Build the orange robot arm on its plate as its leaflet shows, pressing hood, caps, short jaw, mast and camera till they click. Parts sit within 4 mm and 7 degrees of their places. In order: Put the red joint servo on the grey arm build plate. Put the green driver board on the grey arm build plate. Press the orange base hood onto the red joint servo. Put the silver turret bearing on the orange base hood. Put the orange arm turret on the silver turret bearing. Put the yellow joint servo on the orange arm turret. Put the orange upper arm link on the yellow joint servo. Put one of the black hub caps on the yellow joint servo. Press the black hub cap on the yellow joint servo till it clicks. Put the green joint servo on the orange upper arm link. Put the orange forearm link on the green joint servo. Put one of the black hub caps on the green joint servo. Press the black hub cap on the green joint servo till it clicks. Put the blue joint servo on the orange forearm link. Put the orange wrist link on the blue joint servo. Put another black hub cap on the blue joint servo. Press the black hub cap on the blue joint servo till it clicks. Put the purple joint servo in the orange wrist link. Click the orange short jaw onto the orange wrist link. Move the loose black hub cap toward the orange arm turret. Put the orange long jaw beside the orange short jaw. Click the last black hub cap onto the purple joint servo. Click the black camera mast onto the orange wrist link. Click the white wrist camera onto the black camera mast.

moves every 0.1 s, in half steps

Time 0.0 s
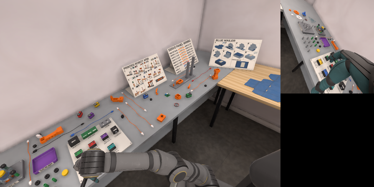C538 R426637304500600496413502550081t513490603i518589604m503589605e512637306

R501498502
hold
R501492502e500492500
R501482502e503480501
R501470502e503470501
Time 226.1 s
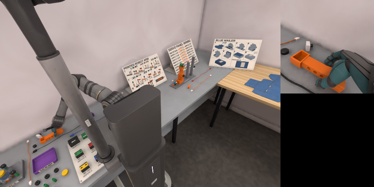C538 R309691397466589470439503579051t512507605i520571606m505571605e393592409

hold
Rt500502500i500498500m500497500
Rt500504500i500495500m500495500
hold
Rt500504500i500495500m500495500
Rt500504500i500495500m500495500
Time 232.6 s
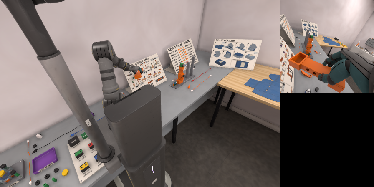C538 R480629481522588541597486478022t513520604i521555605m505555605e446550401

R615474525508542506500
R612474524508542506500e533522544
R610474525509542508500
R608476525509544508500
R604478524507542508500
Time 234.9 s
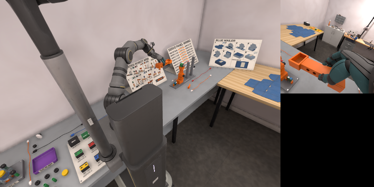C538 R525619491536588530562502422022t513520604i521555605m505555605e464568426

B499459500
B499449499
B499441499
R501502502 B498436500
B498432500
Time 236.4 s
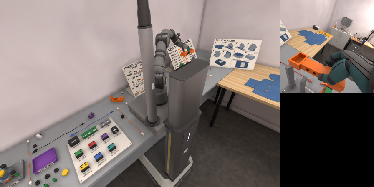C538 R585620536535589530562502421022t513520604i521555605m505555605e523568470

hold
hold
hold
Rt503529489i496483494
hold
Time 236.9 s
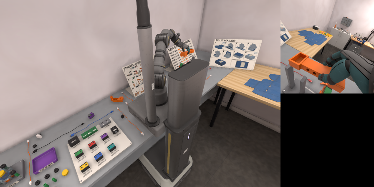C538 R585619535535589530562502421022t513520604i521555605m505555605e523568470

hold
R497530499
R497560497
R495574497
R494562500
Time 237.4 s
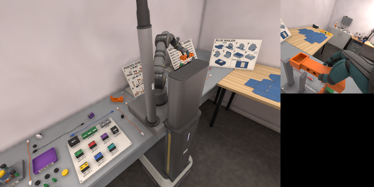C538 R584629535535589530562502421022t513520605i519555606m505555605e523569471

R494546500
R496534499
R497520499
hold
R498500501501500502500
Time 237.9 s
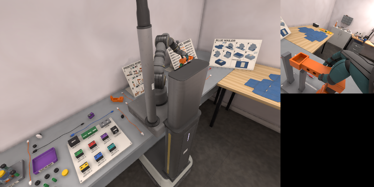C538 R584635535535589530562502421022t513520605i519555606m505555605e523570473

hold
hold
Rt502529489
hold
hold
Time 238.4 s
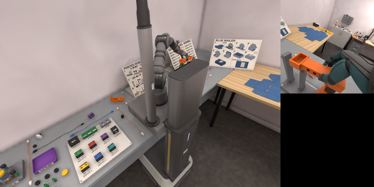C538 R584635535535589530562502421022t513520604i519555606m505555605e523570473

R500498500
hold
hold
R499500498503500495500
R497502497503502491500
R497504497507504487500
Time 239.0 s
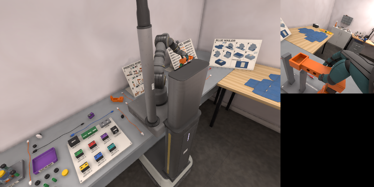C538 R584635535538587531561501421022t512520604i519555606m505555605e523570472

R495504497507506489500
R497502499506504492500
hold
hold
hold
R498502501
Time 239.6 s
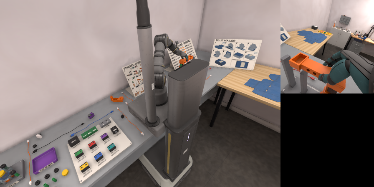C538 R584636534542584533560501420022t512520604i519555606m505555605e521570472

R498504501501500502500
R498506501
hold
R500502500
R500502500
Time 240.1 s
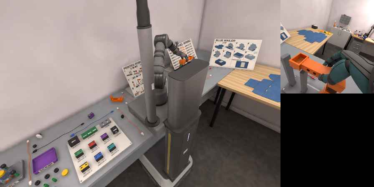C538 R584637535542585533560502420022t512520604i519555606m505555605e522570472

R500502500
R498504501
R498504501
R498506501
R500506500t501529489
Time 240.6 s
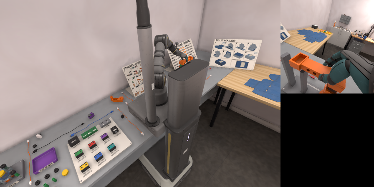C538 R584638535542585533560502420022t512520604i519555606m505555605e522570473

R499508498
R499510498
R498512501
R499514503
R499514503
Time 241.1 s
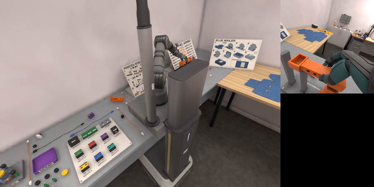C538 R584641535542585533560502420022t511520604i519554605m505555605e522571474

R498512501
R498510501t504529489i498484494
R498508501500498500500
R500506500
R499504498
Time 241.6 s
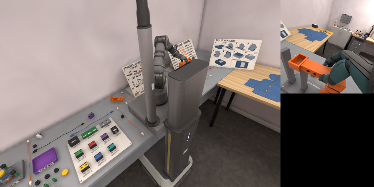C538 R584643535541585533560502420022t511520604i519554605m505555605e522572474

hold
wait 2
Rt503523493i499488496m500490496
Rt501508499i500496499m500496499
Rt500499500i500501500m500501500
hold
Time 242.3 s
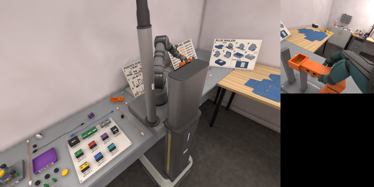C538 R583644534541585533560502420025t512518605i520556606m505556605e522572474

Rt500499500i499502500m500502500
Rt500498500i499502500m500502500
Rt500496500i500507500m500506500
Rt500493500i500509500m500509500
Rt501495500m500507500
Rt501498500i500504500
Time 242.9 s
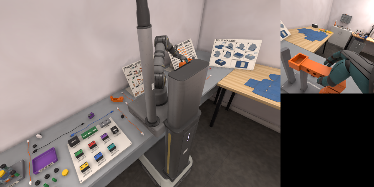C538 R584644534541585533560502420038t511513605i519564606m505564605e522572474

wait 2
R498498501
R495484497
R492470494
R489458491
R487458491
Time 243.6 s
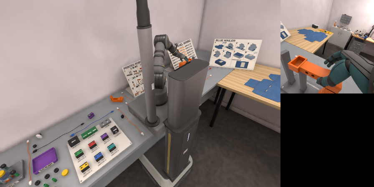C538 R583640534541585534561502420041t512512605i519566606m505566605e521569472

R490472495
R495486497
hold
R500498500
hold
R495498497500502500500t500498500i501502500m500502500
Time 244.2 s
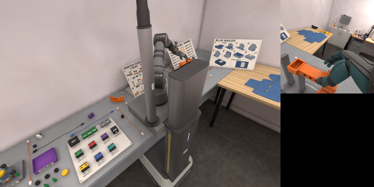C538 R581636533541585533560502420041t512512605i519566606m505566605e521567471

R471490475503512503500
R445482452506522506500
R419480435509528508500
R407486430508528506500
R397496431506528506500
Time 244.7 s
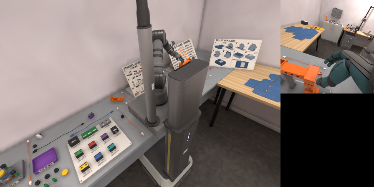C538 R567633521543584531546509412045t512510605i520568606m505568605e516560463

R391502433505528509500
R388508443505530509500
R387512451507530508500
R385518460505530511500
R384522465505532511500
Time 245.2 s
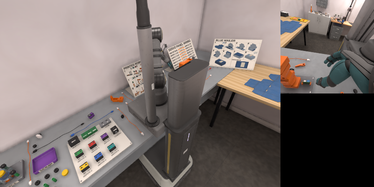C538 R541635510544586526525516405045t512510605i520568606m505568605e510555456

R382528472505532511500
R380532477505534511500
R379538481506532513500
R382542484506534513500e491512519
R383548486506532513500e513518529
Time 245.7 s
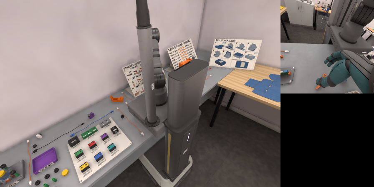C538 R515643505543588520499522403045t512510605i520568606m505568605e506555457

R383550488504532513500e531526541
R386550483502530514500e538530543
R389546478502530514500e533530540
R393542464500526513500e529528533
R395536451500524513500e523526528
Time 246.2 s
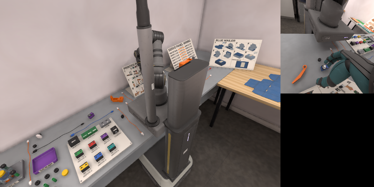C538 R489654499539591512476523406045t512510605i520568606m505568605e512561466

R401530436497520511500e519522521
R405524429495516512500e514518519
R407518424495512510500e508520520
R410512427494510508500e503522522
R438506450
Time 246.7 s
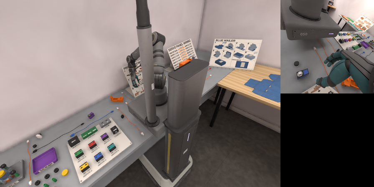C538 R470658485535594507465519408045t512510605i520568606m505568605e515566471

R470502476
hold
hold
R500500500498500501500
hold
hold
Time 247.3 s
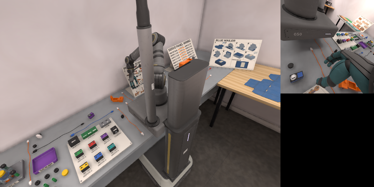C538 R466659482534594505464517408045t512510605i520568606m505568605e514567472

hold
B500505500
B500515500
B501526500
R495498497500500500500 B501537500
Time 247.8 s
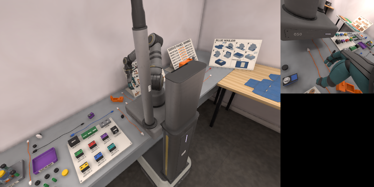C538 R461659477533594504464517408045t512510605i520568606m505568605e510567468

B501546500
B501555500
B501561500
B501566500
B501570501
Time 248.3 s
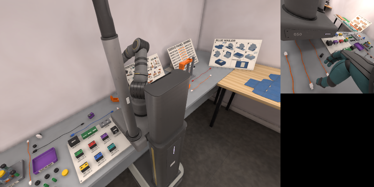C538 R436658459533594504464517408045t512510605i520568606m505568605e488567451

B501572501
B501571500
B502569500
B502565500
B501559500
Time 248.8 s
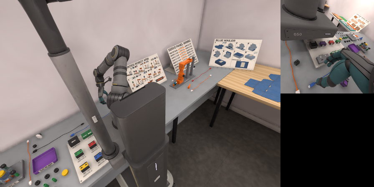C538 R408658438533594504464517408045t512510605i520568606m505568605e459567430

B501551500
B501543500
B501534500
B500523500
B500511500
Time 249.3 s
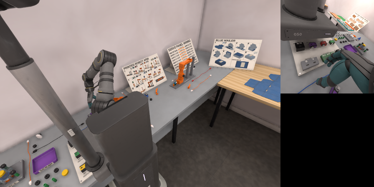C538 R393658427533594505464517408045t512510605i520568606m505568605e443567417

hold
hold
hold
hold
R459508483508506498500e490512514
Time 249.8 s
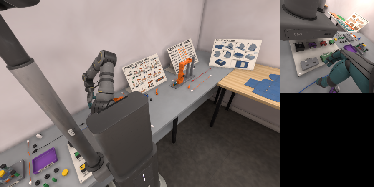C538 R394658427533594504464517408045t512510605i520568606m505568605e442567417

R417516467515512493500e475528527
R383520454519518492500e457542536
R377522454519520494500e446548536
R378522456520522498500e439548532
R377524461521524500500e424538519
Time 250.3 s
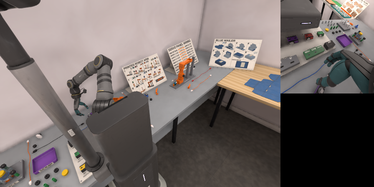C538 R371663419539591512454530416045t512510605i520568606m505568605e432576424

R378526464520524504500
R379528466519524507500
R379530466516526510500
R379530466514528510500
R382528463512528513500
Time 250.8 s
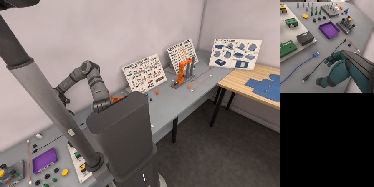C538 R341670410539591516436539434045t512510605i520568606m505568605e412582422

R383526461512530517500
R383524459508530520500
R384524456505532524500
R387524453501532525500
R392522448499532525500
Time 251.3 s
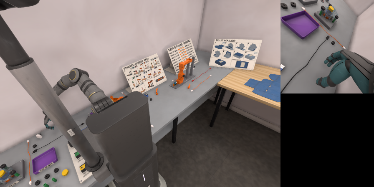C538 R314676400529595512417531453045t512510605i520568606m505568605e395587414

R394518443498532526500
R396514436496530526500
R398510429493530525500
R403508423493528525500
R414506426492524521500
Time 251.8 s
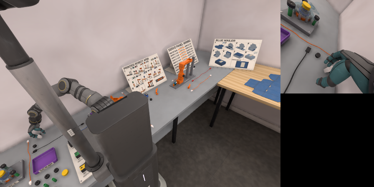C538 R291679384513599503405513473045t512510605i520568606m505568605e382594402

R424504431493520519500
R444504448493516517500
R461504462494512514500
R480504483497508509500
hold
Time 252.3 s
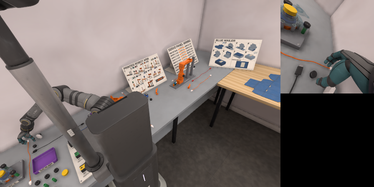C538 R280681374503600497402503483045t512510605i520568606m505568605e375596389

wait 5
R503498501
hold
hold
R503498501
hold
hold
R504526499
